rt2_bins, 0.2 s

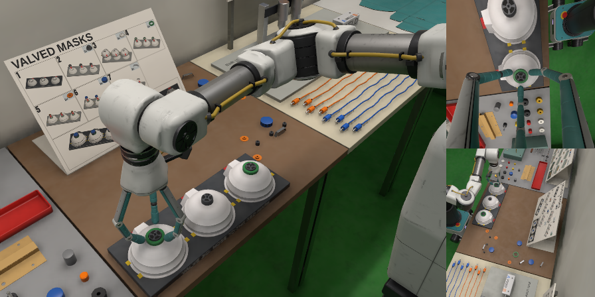R 436 159 83, 0 0 -100, -77 64 0, 42, tips 0 -27 199, 23 14 199, -24 14 199. Base. Camera 11 396 719, 53 -53 -67, -71 -71 0

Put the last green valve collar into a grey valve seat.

0 134 118 134 128 128 128 181 128 128 128 128 128 128 128 128 128 128 128 128
